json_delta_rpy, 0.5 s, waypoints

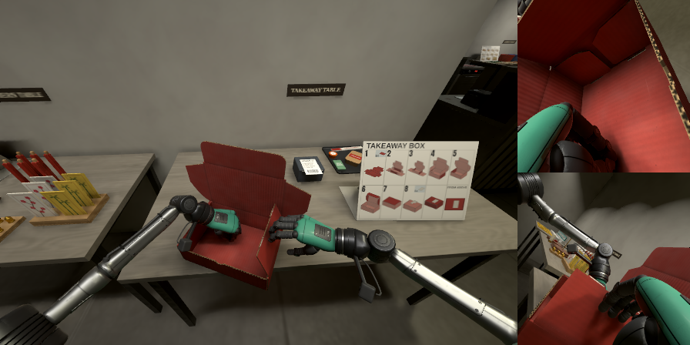R 369 -95 910, 26 59 -77, 30 70 64, 55, tips 14 12 124, 21 80 125, 4 82 125, -12 83 122, -27 85 110. L 469 57 798, 14 -2 -99, 4 100 -1, 0, tips 14 -41 124, 21 -49 125, 5 -49 124, -13 -51 122, -27 -53 109. Base. Head -5 35. Camera 115 -8 1368, 78 -7 -63, -9 -100 1

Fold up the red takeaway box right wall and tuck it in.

{"right": {"position": {"x": 3.9, "y": 5.2, "z": -0.2}, "rotation": {"roll": 0.1, "pitch": 0.1, "yaw": -0.1}, "grip": 0.60, "thumb": {"thumb_x": 0.0, "thumb_y": -0.3, "thumb_z": 0.0}, "index": {"index_x": 0.0, "index_y": 4.2, "index_z": -0.1}, "middle": {"middle_x": -0.6, "middle_y": 1.9, "middle_z": 0.7}, "ring": {"ring_x": 0.0, "ring_y": 0.6, "ring_z": 0.0}, "little": {"little_x": 0.0, "little_y": 0.5, "little_z": 0.0}}, "left": {"position": {"x": 0.2, "y": 3.9, "z": -11.5}, "rotation": {"roll": 0.6, "pitch": 0.2, "yaw": 0.0}, "thumb": {"thumb_x": 2.7, "thumb_y": -13.9, "thumb_z": -5.0}, "index": {"index_x": -0.6, "index_y": 5.5, "index_z": -2.3}, "middle": {"middle_x": -0.7, "middle_y": 1.7, "middle_z": -0.8}, "ring": {"ring_x": 0.0, "ring_y": -0.4, "ring_z": 0.0}, "little": {"little_x": 0.1, "little_y": 0.0, "little_z": 0.0}}}
